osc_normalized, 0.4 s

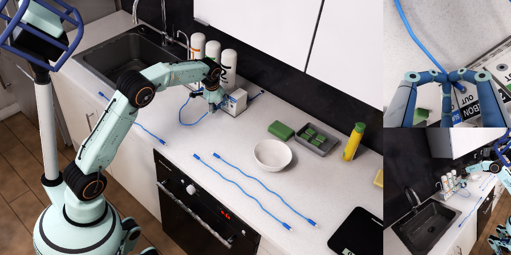R 607 64 959, 23 5 -97, 85 48 22, 3, tips 0 -9 133, 11 5 134, -7 3 133. Base. Camera -201 -886 2080, 41 58 -71, 81 -58 0

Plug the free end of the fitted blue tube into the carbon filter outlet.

[-0.003, 0.021, 0.009, 0.034, -0.008, -0.192, 1.00, 0.000, 0.000, 0.000, 0.000, 0.000, 0.000, 0.000, 0.000, 0.000, 0.000, 0.000, 0.000]
